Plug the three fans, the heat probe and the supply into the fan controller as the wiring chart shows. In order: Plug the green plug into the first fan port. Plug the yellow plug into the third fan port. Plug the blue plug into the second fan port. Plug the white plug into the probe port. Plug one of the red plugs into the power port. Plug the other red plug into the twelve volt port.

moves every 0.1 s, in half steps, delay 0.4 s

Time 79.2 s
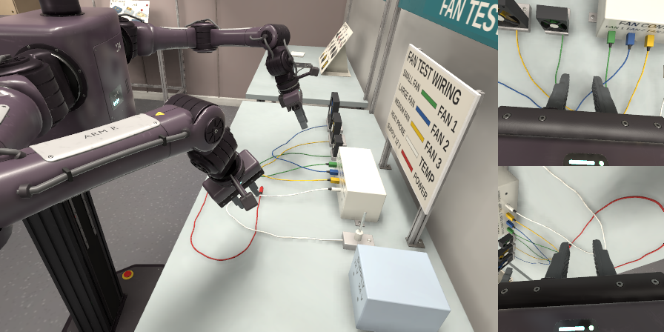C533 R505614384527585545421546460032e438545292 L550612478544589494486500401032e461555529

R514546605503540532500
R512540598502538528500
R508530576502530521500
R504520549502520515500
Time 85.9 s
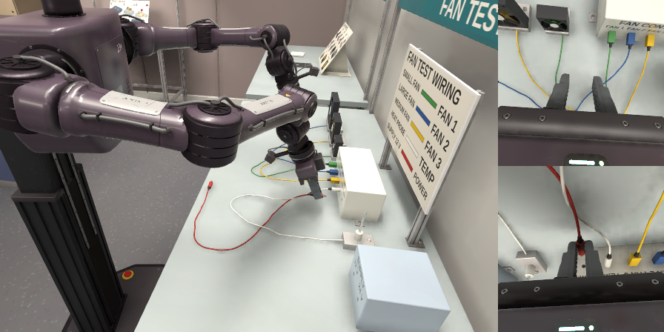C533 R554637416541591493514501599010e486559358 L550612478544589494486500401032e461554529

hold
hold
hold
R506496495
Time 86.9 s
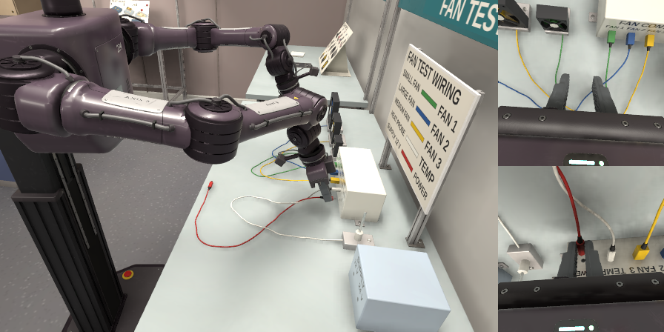C533 R561637414541591494514501599010e487559361 L549612478544589494486500401032e461554529

R509498497
R512498495
R516498494
R519498493
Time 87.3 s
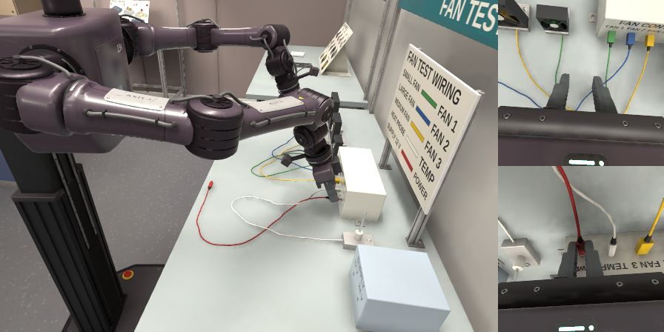C533 R564637414541591494513501599010e487559364 L549612478544589494486500401032e461554529

R521498494
hold
hold
R503498497
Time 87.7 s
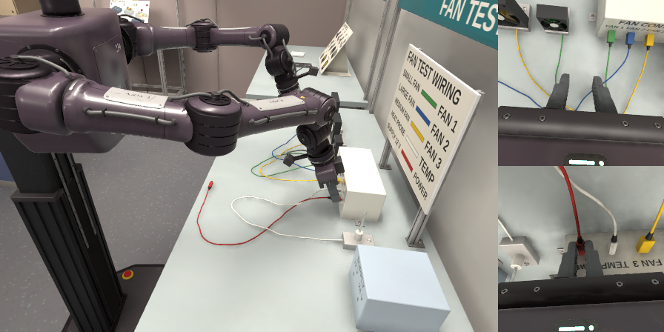C533 R565637414540592494513501599010e487559366 L549612478545589494486500401032e461554529

R495498496e501496490
hold
R494496498
hold
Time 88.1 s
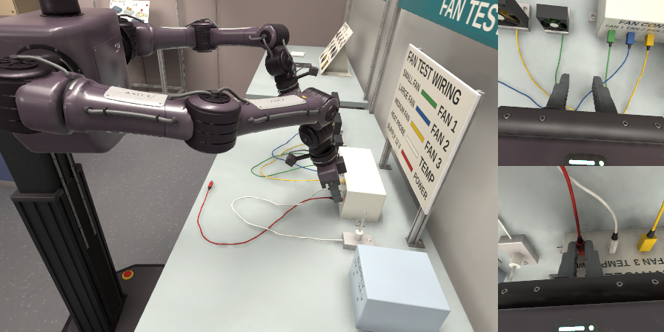C533 R566637414539592494513501599010e486559368 L549612478545589494486500401032e461554529

hold
R495496496500500500522
hold
hold
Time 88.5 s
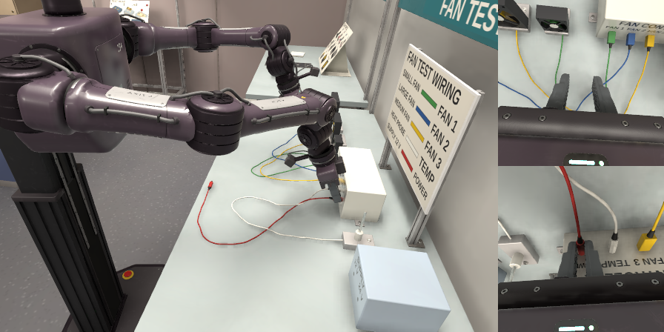C533 R566637414541591494513501599010e487558365 L550612478544589494486500401032e461554529

hold
hold
hold
R496496499
R485480500
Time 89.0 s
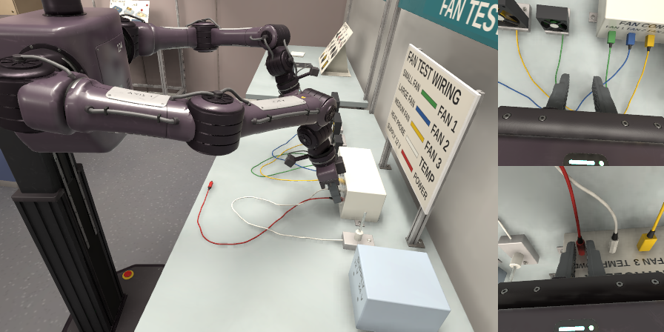C533 R566637414541591494513501599021e487558365 L550612478544589494486500401032e461554529

R474460503
R457458504500492500500
R441468507500482500500
R421482514499466502500
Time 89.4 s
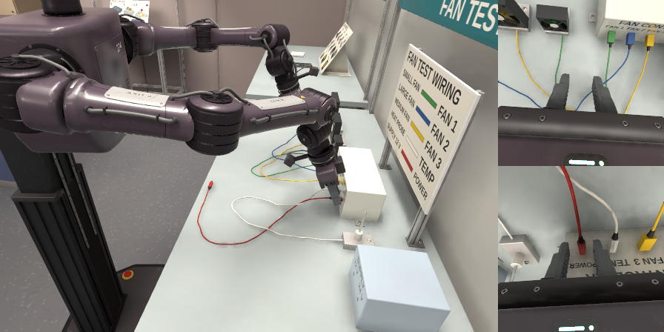C533 R566637414541591494513501599032e487558365 L549612478544589494486500401032e461554529

R401492518499452502500e491496433
R390500519499448502500
R387500520499448502500
R387500522499446502500
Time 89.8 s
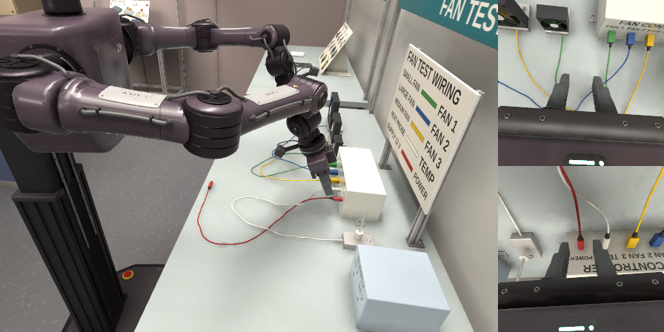C533 R557629415542591497507501600032e487555357 L549612478545589493486500401032e461554529

R387502522499446502500
R385502522499448502500e488504465
R383500521499446502500e489498474
R385500522499446504500
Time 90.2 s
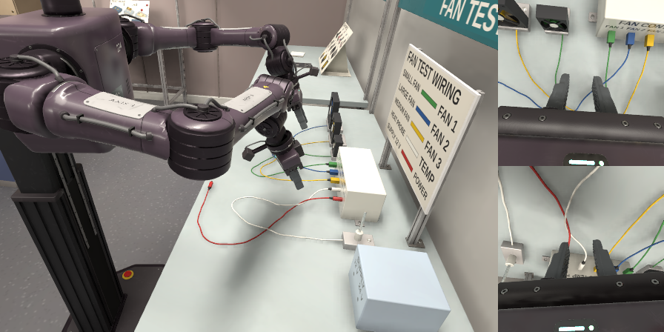C533 R535628420540591511470501595032e484556342 L549612478544589493486500401032e461554529

R385500520499446504500
R385500520501448502500
R387500520501448502500e497508497
R396504519499448502500e502504507
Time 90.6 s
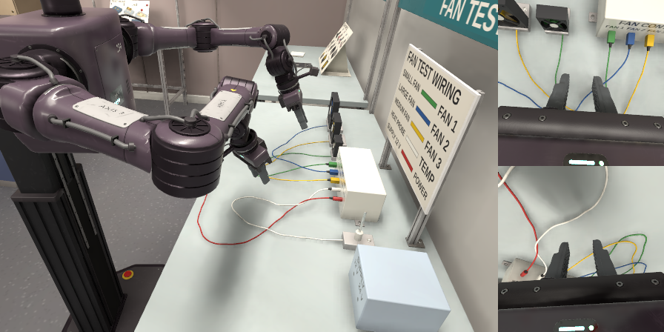C533 R510628425532591526434502575032e481556334 L549612478544589494486500401032e461554529

R413512518499452502500e503508511
R444524519499462502500
R471532519500474500500
R489524509500486500500
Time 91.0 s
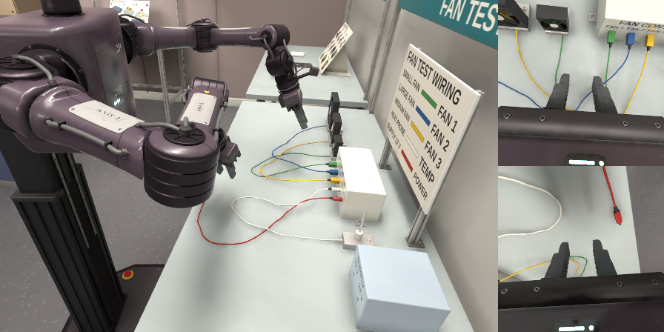C533 R485628430518592535410500543032e480558332 L549612478544589494486500401032e461554529

hold
R499498498
hold
R498500499
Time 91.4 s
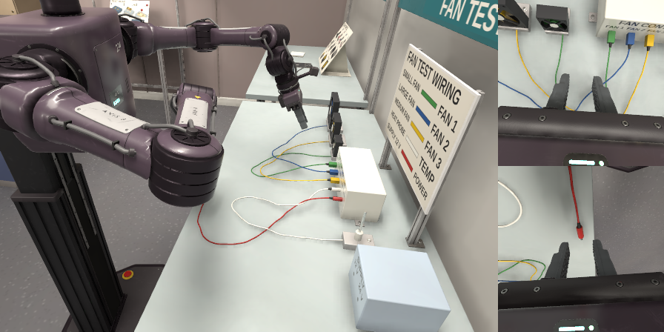C533 R472633434506592538401500515032e481561335 L549612478544589494486500401032e461554529

R502514507
R505528512
R506536516
R506540516
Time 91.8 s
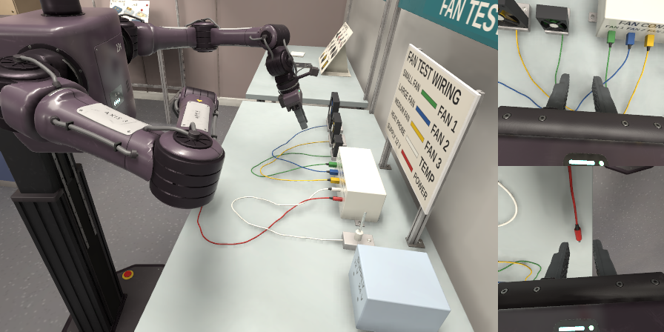C533 R472634434505592538401500513032e481561335 L549612478544589494486500401032e461554529

R504532514502500501500
R502522509
R500516506
R499514504
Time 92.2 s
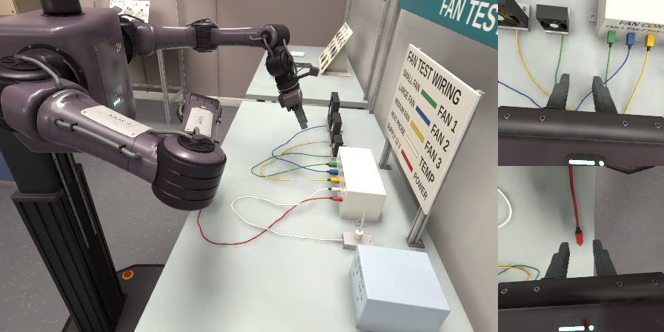C533 R473640437505592538401500513032e481565338 L549612478544589494486500401032e461554529

R499508502
hold
hold
R496500499500500500468
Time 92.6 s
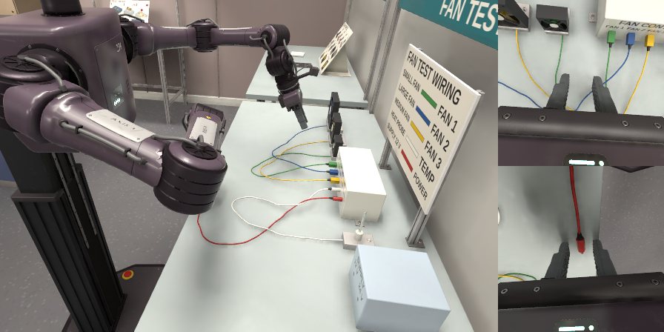C533 R474646440505592539401500513032e481568340 L549612478544589494486500401032e461554529

hold
hold
R499498498
hold
hold
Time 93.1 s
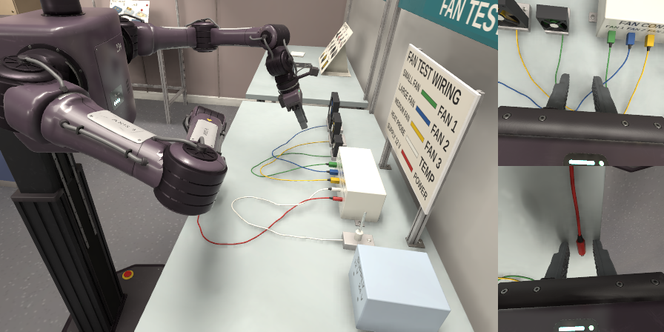C533 R474647440505592539401500513032e481569341 L549612478544589494486500401032e461554529

R499494498
R499474498
R502452494e507470496
R513438483e507456485
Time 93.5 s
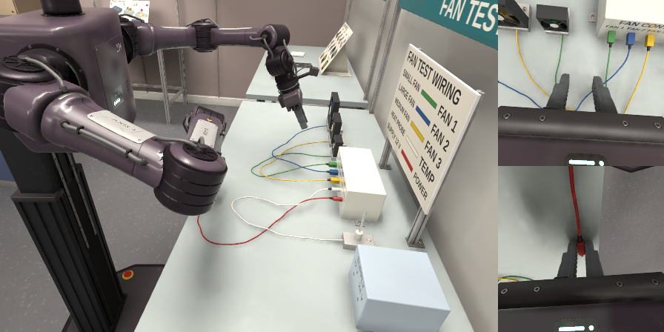C533 R474647440505592539401500513010e481569341 L549612478544589494486500401032e461554529

R525436472500502500500
R534450464500520500500
R537470461500538500500
R549484450500550500500
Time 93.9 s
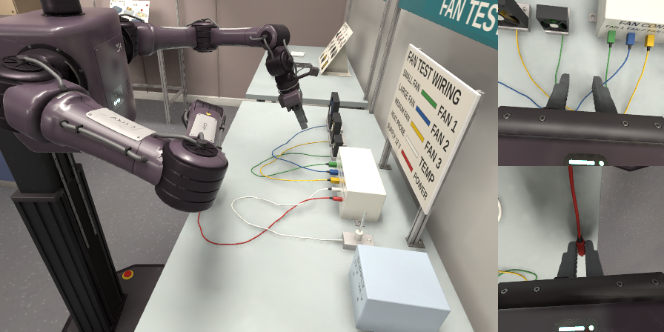C533 R475642440505592539401500513010e481566340 L549612478544589494486500401032e461554529

R563488436500554500500
R572488428498556499500
R576490423499556498500
R576490421501556498500e477484464
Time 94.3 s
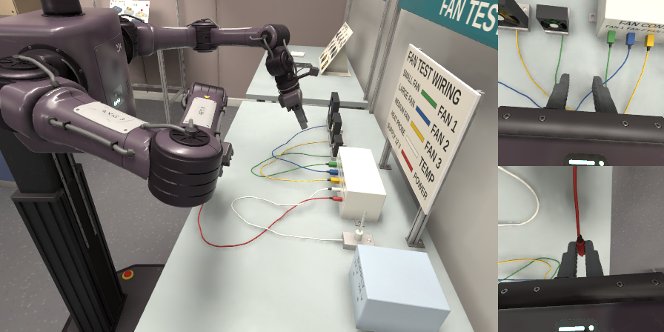C533 R482631433511592538404500528010e480559333 L549612478544589494486500401032e461554529

R574490420500558500500
R574490420498558499500
R574490420498556499500
R574488420500556500500
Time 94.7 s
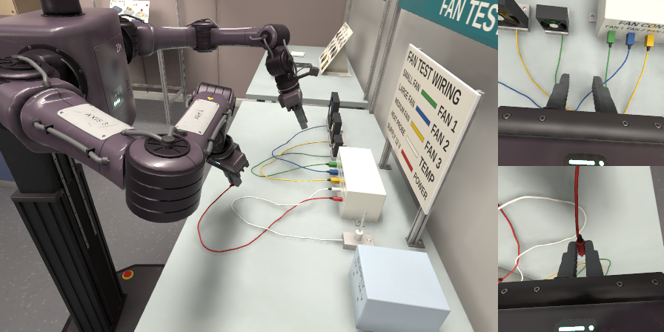C533 R497629417525592530424500565010e475558324 L549612478544589494486500401032e461554529

R572488420500556500500
R570490421498556499500e506476502
R564490425498552499500e509470505
R551490442499542498500e508482507
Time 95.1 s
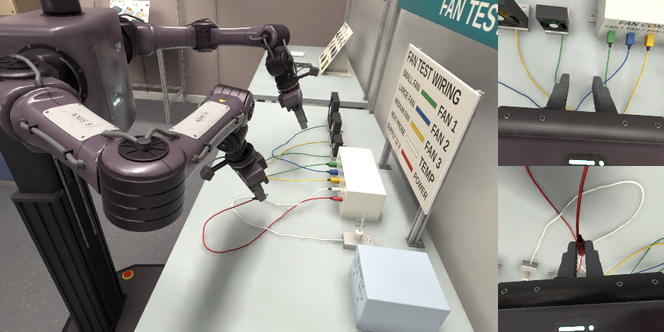C533 R514627400535592516459500591010e472555318 L549612478544589494486500401032e461554529

R533494460501528498500e508492509
R517496480500514500500 Le506502494
Re505502506
hold
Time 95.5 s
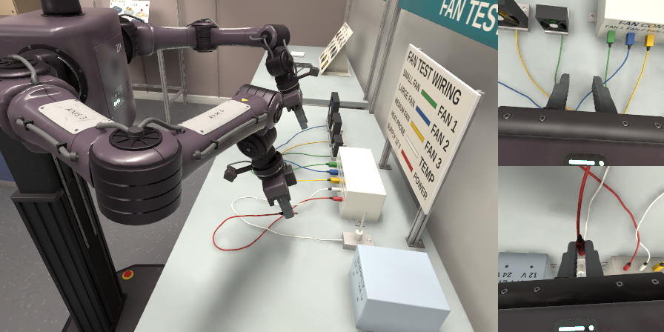C533 R530625382539592500500500600010e472551317 L549612478544589494486500401032e461554529

hold
R498498499
hold
R501504490
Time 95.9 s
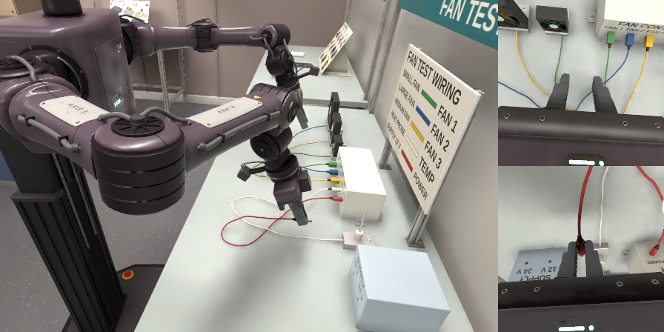C533 R536624377538592495514500599010e472549318 L550611478545589494486500401032e461554529

R506512475
R511524451
R517534430
R520540420501502498500
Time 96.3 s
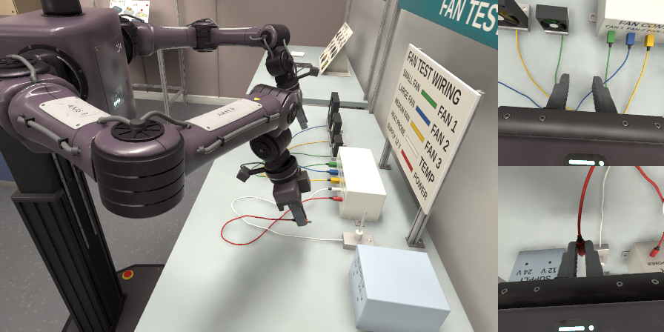C533 R535624377538592495514500599010e472550318 L549612478544589494486500401032e461554529

R522540421e474510475
R527532439e488508490
R538518465e508504509
R539508487
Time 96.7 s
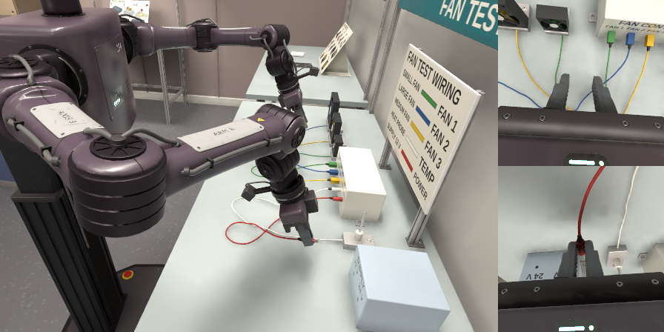C533 R539631365538592494514500599010e468552313 L549612478544589494486500401032e461554529

R535500496
R521498498
hold
R498498499
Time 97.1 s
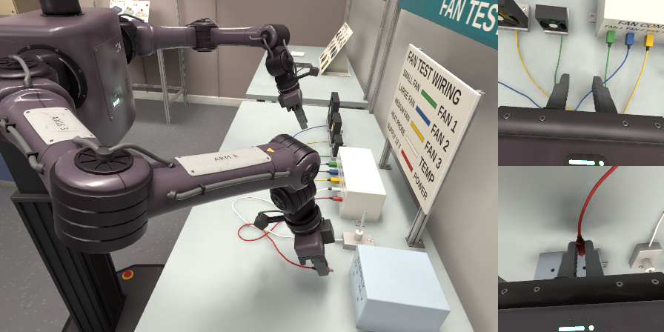C533 R546637353539592494515500599010e465553309 L549612478544589494486500401032e461554529

hold
hold
hold
hold
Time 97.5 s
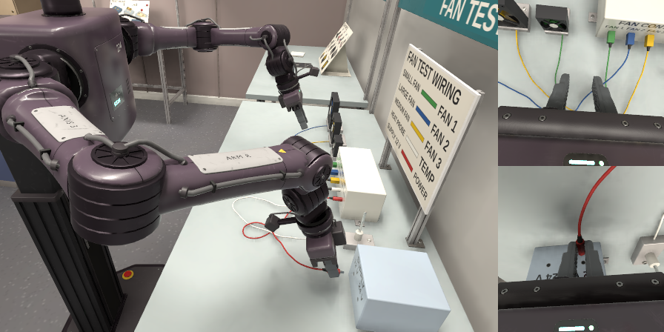C533 R550637353539592494515500599010e467554312 L550612478544589494486500401032e461554529

R499498502
hold
R498498501
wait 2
R504498499
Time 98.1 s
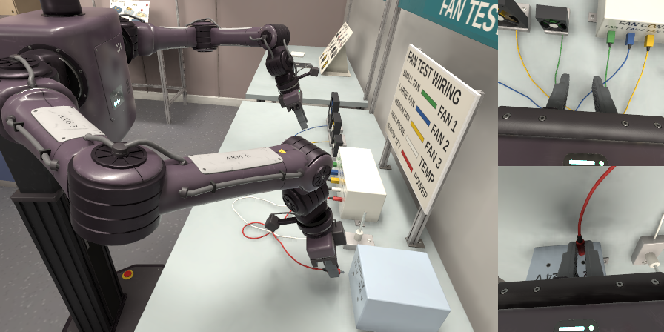C533 R551637353539592494515500599010e467554312 L549612478544589494486500401032e461554529

R511496497
R515496498
R516498496
R515498498
R513498500
